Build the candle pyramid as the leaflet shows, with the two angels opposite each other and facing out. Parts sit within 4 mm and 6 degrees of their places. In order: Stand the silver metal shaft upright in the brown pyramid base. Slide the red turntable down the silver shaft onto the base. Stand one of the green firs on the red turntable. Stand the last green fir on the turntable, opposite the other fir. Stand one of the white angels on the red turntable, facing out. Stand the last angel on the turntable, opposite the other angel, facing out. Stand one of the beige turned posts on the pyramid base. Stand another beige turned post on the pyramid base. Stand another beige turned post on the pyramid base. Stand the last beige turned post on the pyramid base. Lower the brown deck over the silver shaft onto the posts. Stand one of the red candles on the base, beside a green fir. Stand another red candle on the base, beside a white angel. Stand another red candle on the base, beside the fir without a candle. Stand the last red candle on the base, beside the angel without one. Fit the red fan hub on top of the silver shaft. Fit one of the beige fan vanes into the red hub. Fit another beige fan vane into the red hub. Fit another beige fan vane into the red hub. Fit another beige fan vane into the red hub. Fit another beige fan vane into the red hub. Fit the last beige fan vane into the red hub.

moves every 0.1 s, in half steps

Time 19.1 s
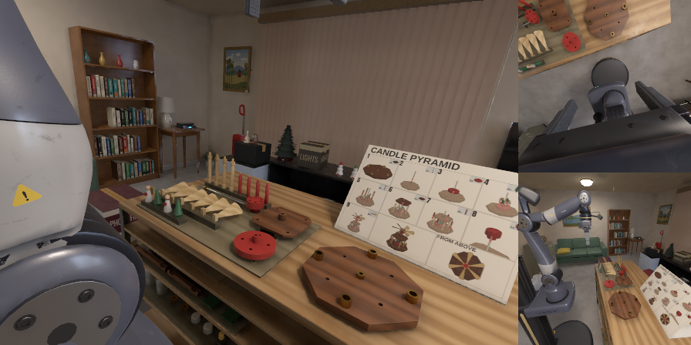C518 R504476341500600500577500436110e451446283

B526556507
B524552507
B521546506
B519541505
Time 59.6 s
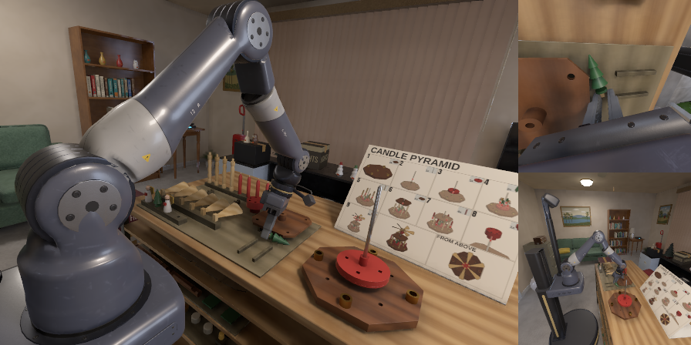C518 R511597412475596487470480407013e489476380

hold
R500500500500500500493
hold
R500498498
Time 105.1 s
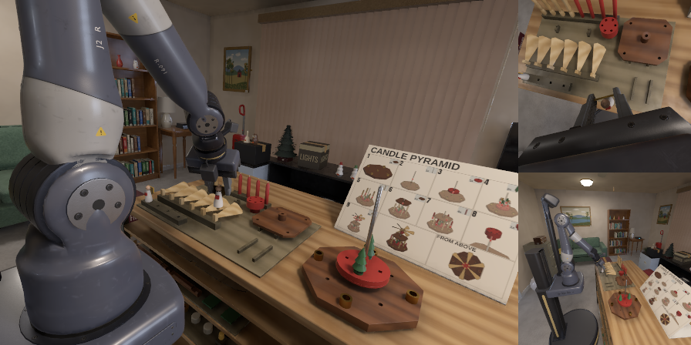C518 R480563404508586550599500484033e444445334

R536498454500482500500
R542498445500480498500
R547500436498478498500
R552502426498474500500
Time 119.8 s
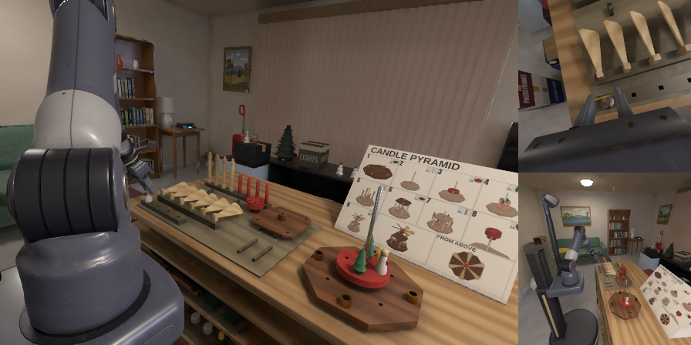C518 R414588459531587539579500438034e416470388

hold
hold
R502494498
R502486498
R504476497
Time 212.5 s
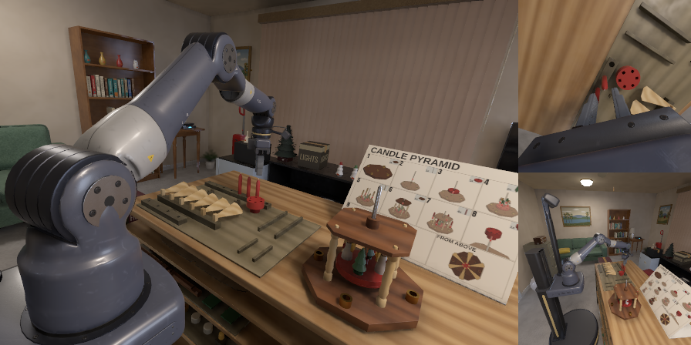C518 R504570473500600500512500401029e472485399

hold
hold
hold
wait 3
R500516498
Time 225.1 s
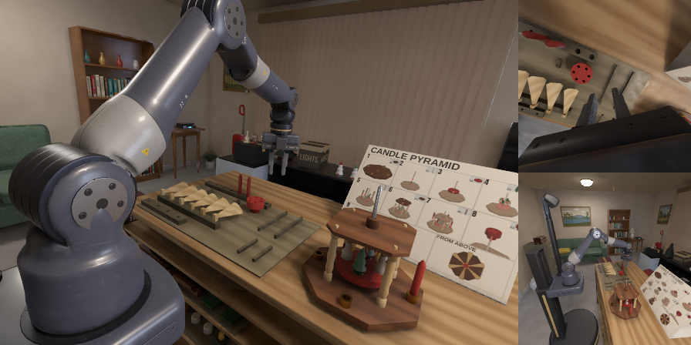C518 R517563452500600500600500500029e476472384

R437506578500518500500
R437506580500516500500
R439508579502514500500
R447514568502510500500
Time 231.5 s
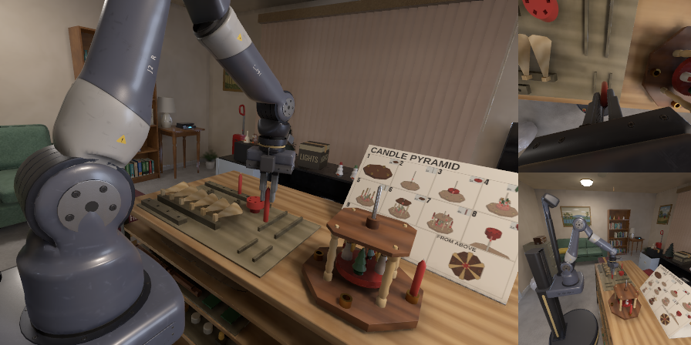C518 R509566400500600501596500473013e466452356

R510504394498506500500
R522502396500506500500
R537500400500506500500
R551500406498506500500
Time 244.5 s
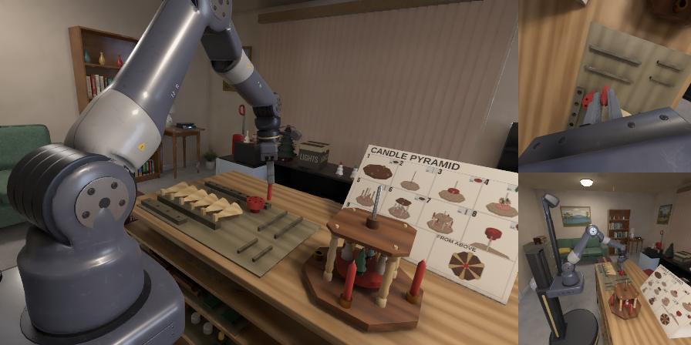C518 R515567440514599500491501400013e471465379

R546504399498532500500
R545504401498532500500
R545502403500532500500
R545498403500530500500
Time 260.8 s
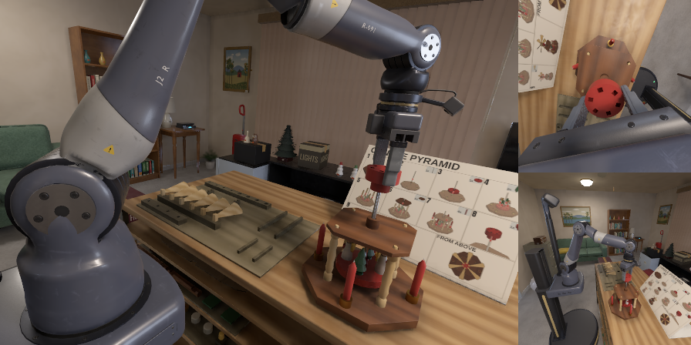C518 R563537372500600500488500401061e485457345

R498508500
R500508500
R500510498
R498510498
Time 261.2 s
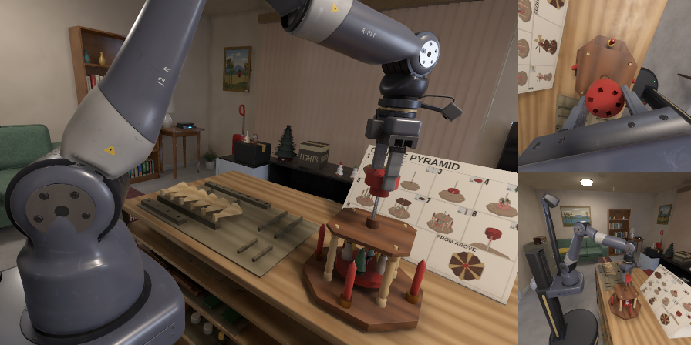C518 R563540372500600500488500401061e486458345

R498508498
R498508500
R498510500
R498510500
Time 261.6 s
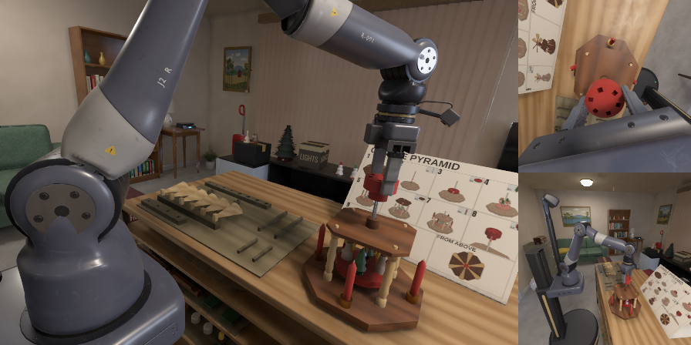C518 R563542372500600500488500401061e487458346

R498508500
R498508500
R498510498
R498510498
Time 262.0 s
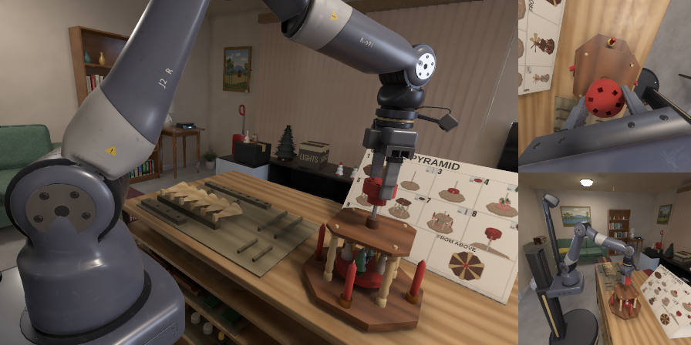C518 R563544372500600500488500401061e487459346

hold
hold
R500502500500500500515
R500502500500500500513
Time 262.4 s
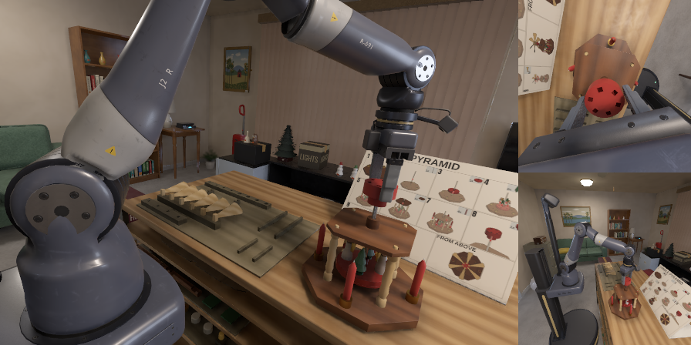C518 R563545372500600500488500401071e487459346

hold
hold
R498496498
R498488498
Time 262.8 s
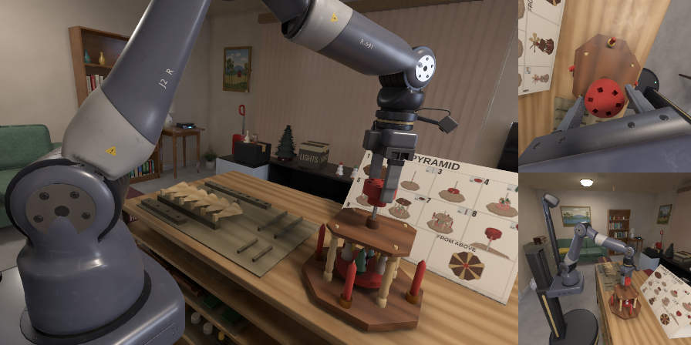C518 R563544372500600500488500401074e487459346

R498478498
R498468500
R496464501
R483466508500498500500
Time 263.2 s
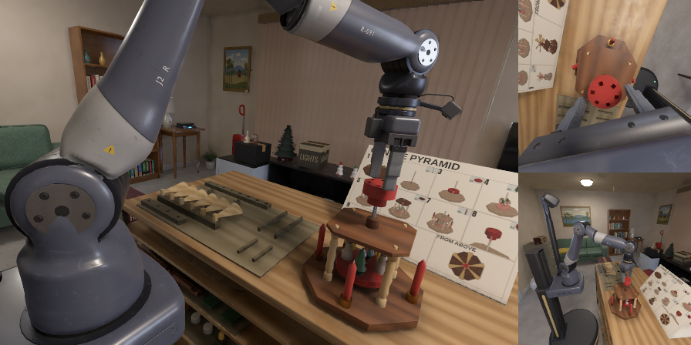C518 R562538372500600500488500401074e486458345

R463474517500496500500
R439492534500488500500
R421512546500480500500
R413526551500472502500
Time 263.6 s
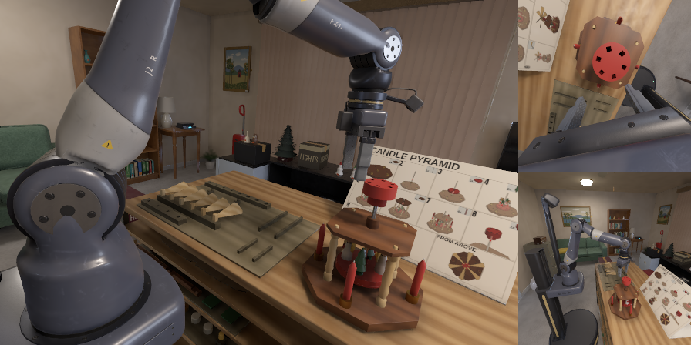C518 R551537379500600500497500400074e477453346

R411534551502468502500
R413540549502468502500
R415544549500468502500
R417546547500470502500
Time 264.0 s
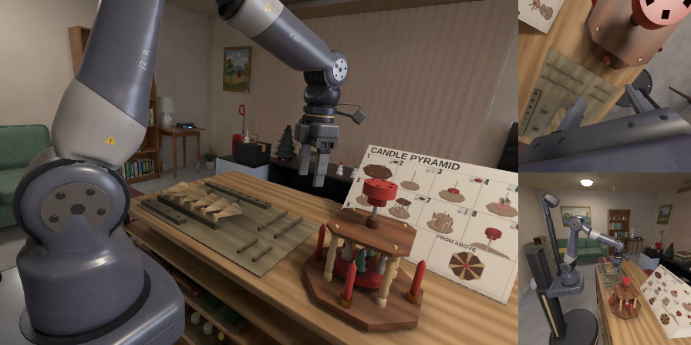C518 R529547391499600499524499403074e469451348

R417548547502470502500
R417550547502470502500
R419550548500470502500
R419552548500470502500
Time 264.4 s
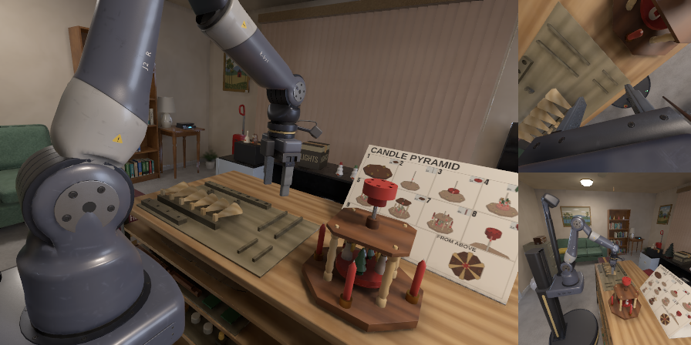C518 R511559402499600499545499411074e465451353

R419550546500470502500
R417548547500468502500
R417548547502468502500
R417548547502470502500
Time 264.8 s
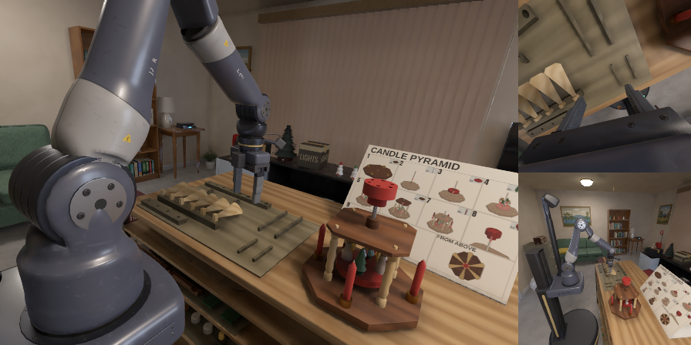C518 R493570413498600498565500424074e462453361

R419546548500470502500
R425546545500474502500
R434544540502480500500
R449536532502488500500
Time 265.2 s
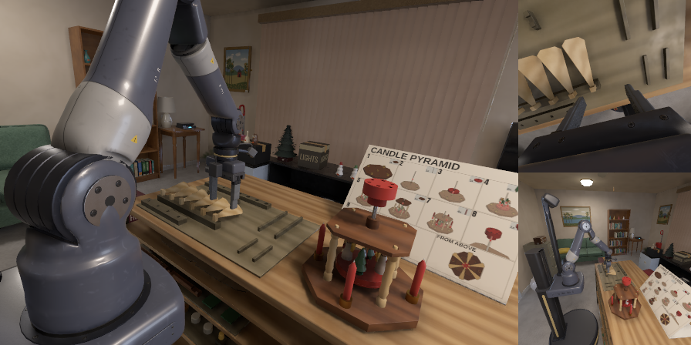C518 R477580422498600497578499437074e459457372

R463530521500494502500
R478522513
R487516508502498500500
R494512503
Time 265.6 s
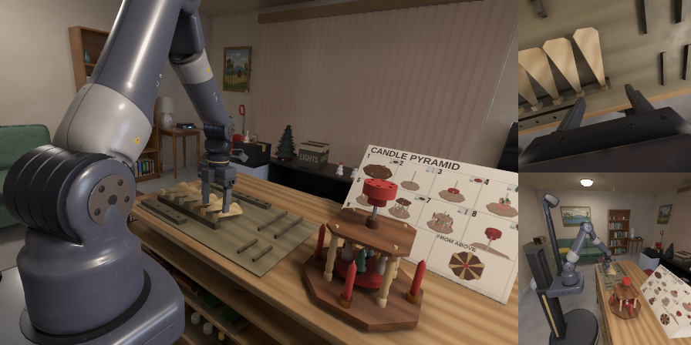C518 R473584425498600497579500439074e458459377

R498510500
R500506498
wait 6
R502498498
hold
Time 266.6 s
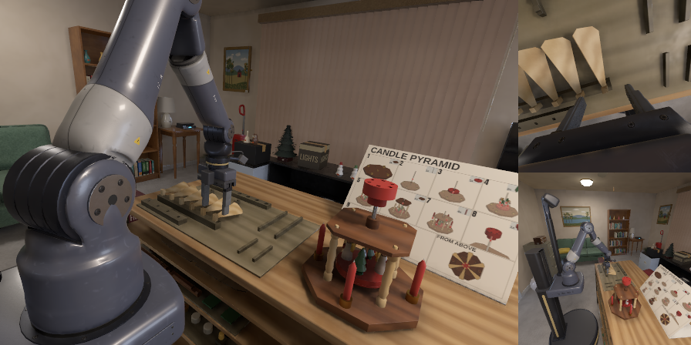C518 R473586426498600497579500439074e458460378

R502500498
hold
hold
R500512498500500500460
R500526498500500500460
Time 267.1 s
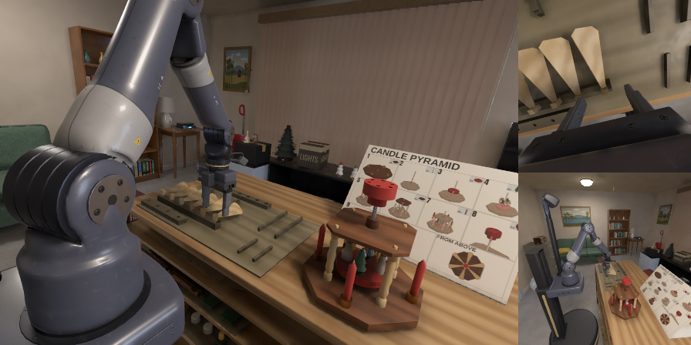C518 R473588426498600497579500439068e458461379

R500530498500500500460
R500524498500500500462
R500518498
R500512498
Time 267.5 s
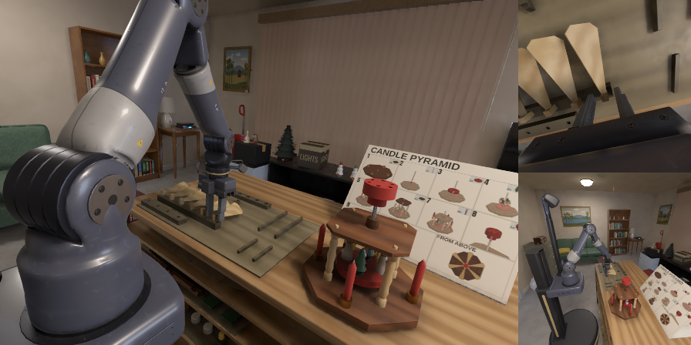C518 R473593426498600497579500439032e459464383

R500508498
hold
hold
hold
R500498498500500500484
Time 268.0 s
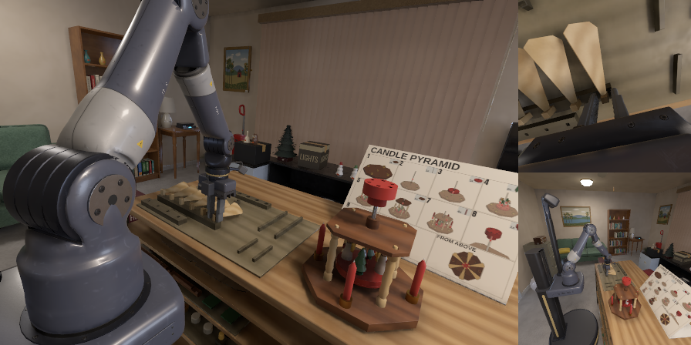C518 R473594426498600497579500439025e460464384

hold
hold
hold
R500494498
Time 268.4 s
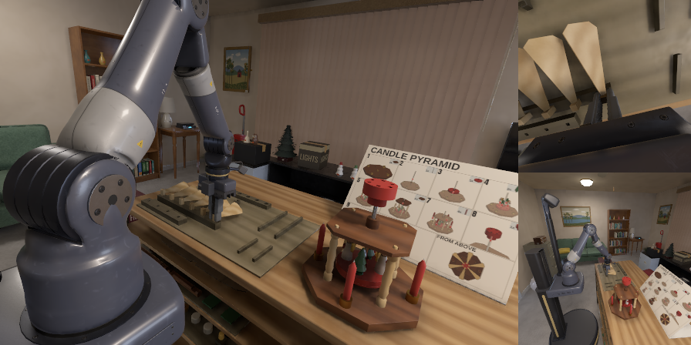C518 R473593426498600497579500439011e460464384

R500486498504500499500
R500476498504500497500
R500468498
R502458498
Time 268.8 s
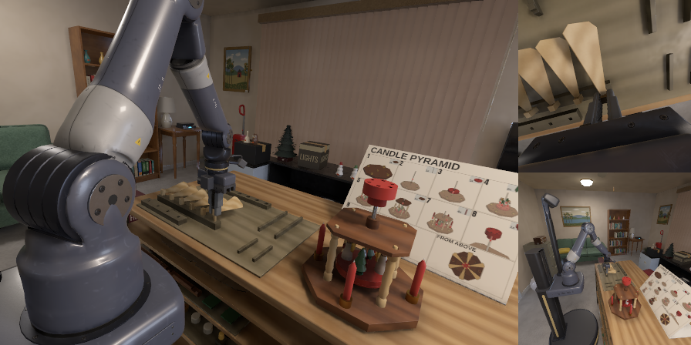C518 R473588426500600499579500439011e458461380

R507448495
R524440485
R548438472
R568438463
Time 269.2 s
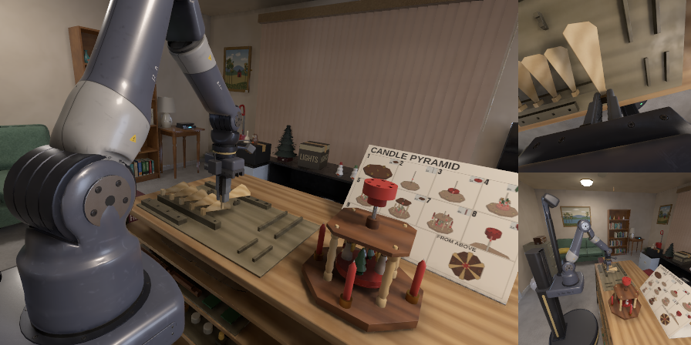C518 R480575422499600499579500439011e458456370

R576444458
R583448455
R583450455
R583450455500498498500
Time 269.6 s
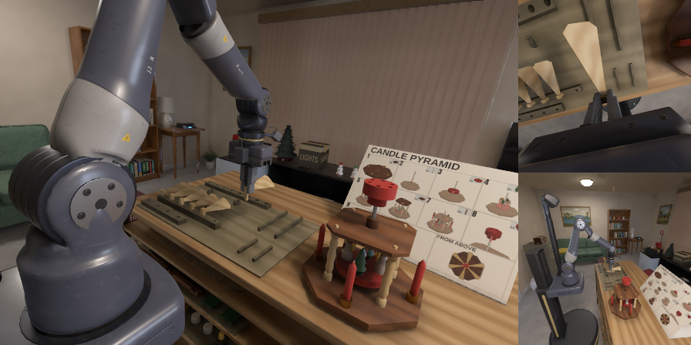C518 R498563412499600499579500439011e461452360

R583452455
R585450455
R585450455
R580452456
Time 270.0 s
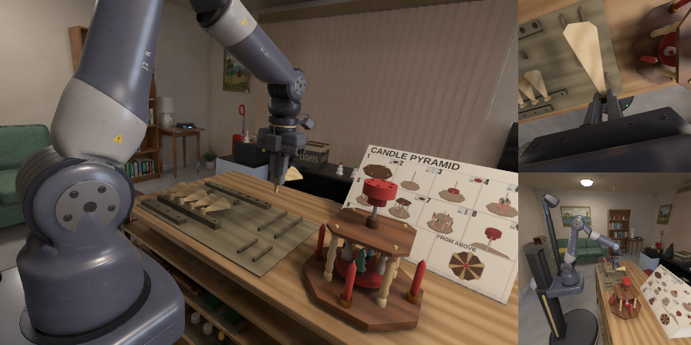C518 R516553402500600500579500439011e464451353

R580452456
R583452455
R583452455
R583452455
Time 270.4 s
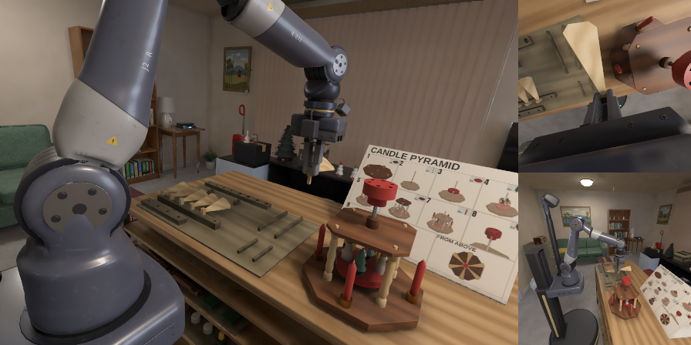C518 R534542393500600500580500439011e469451350

R583450455500498500500
R583450455
R583452455
R578456458
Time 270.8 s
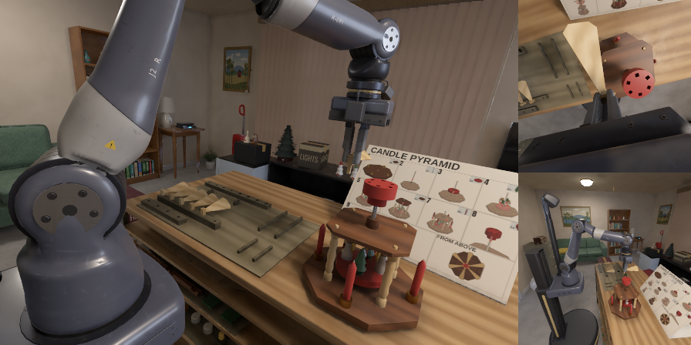C518 R551532384499600500580501440011e478454348

R574464461
R563476466
R546492474
R528506484
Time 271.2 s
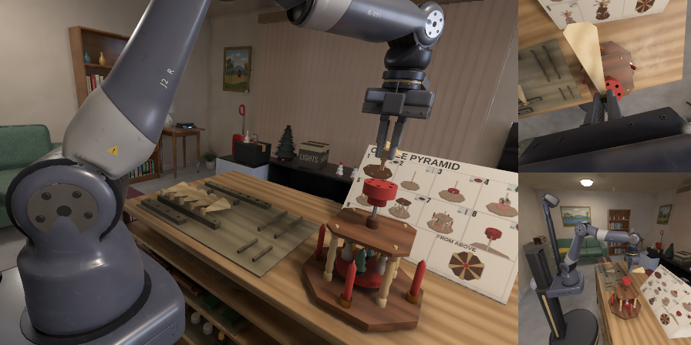C518 R565528377499600500580500440011e487459347

R513516492
R503518496500500498500
R498514498
R498506500
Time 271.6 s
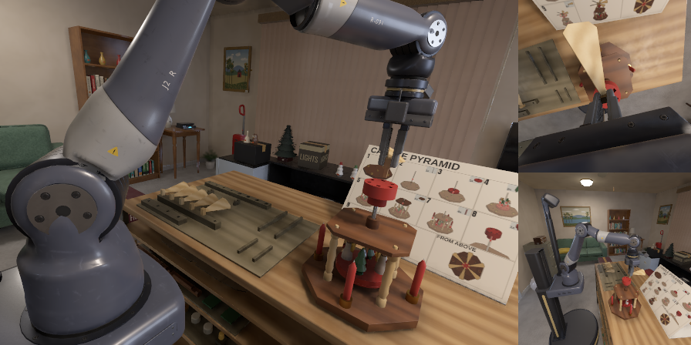C518 R566531376500600500580500440011e488459347

hold
R498500500
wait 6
R496498499
hold
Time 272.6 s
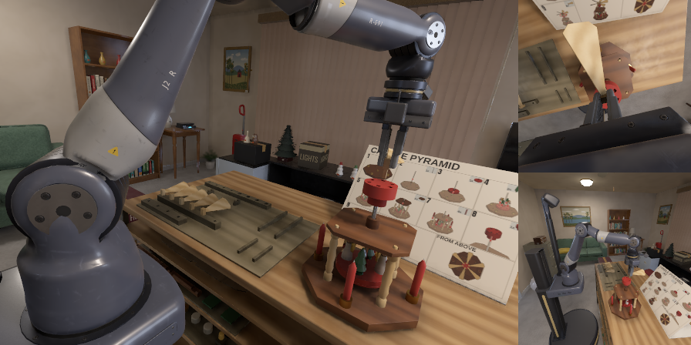C518 R566531376500600500580500440011e488459347

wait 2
R498500498
R498502498500498500500
R498506500
R498508500
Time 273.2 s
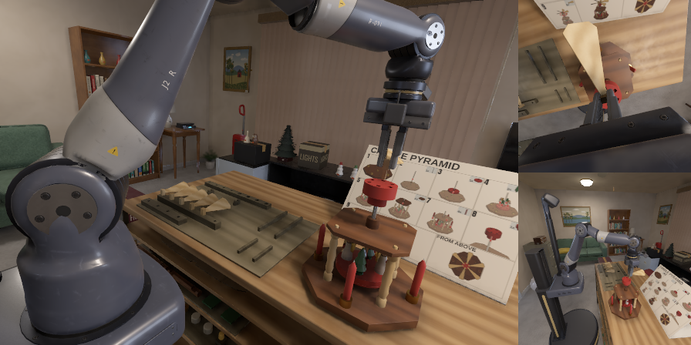C518 R566532376500600500581500441011e488459347

R498508500
R498508498
R498510498
R498510498
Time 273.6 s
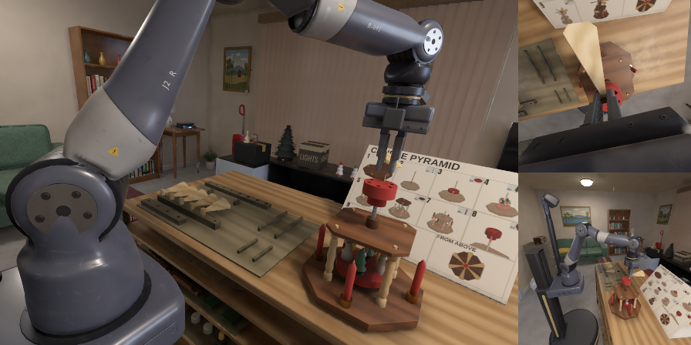C518 R566534376500600500581500441011e488459347

R498510500
R500510500
R500510500
R498508498
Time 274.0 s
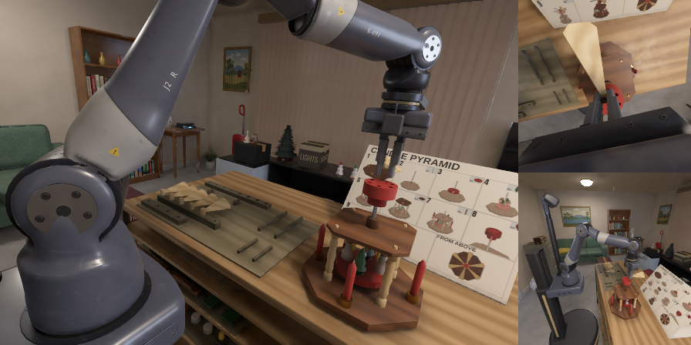C518 R566537376500600500581500441011e489460348

R498506498
hold
R498500500
hold
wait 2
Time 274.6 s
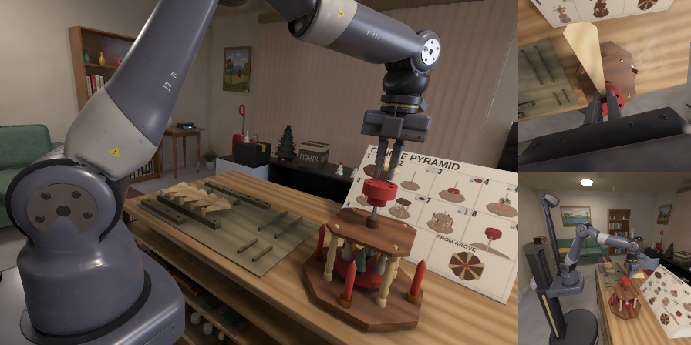C518 R566538376500600500581500441011e489460348

R498500498502500500505
hold
R498498500500500500500
hold
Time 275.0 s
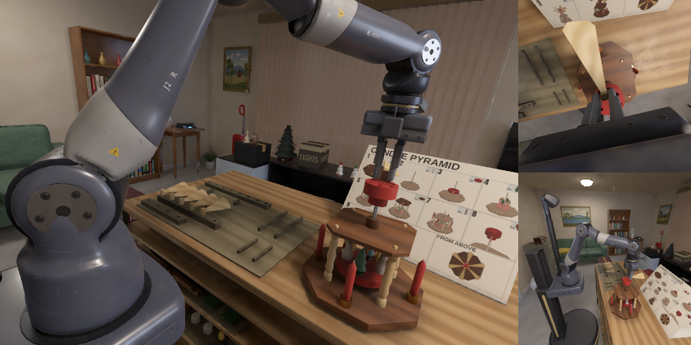C518 R566538376500600500581500441016e489460347

R500494500
R500486498
R496476497
R494468501
